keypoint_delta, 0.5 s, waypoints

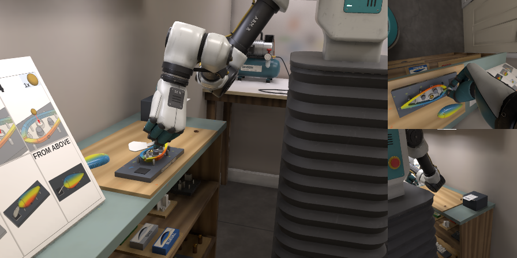R -72 272 812, -47 80 38, 21 52 -83, 0, tips 16 35 125, 16 52 126, 7 44 66, -10 41 59, -22 41 53. Base. Camera 352, 1 28 96, 100 -3 0

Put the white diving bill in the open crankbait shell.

R541523498437467455447473465t501509498i500498499m500500501r500500500l500500500 B500500500
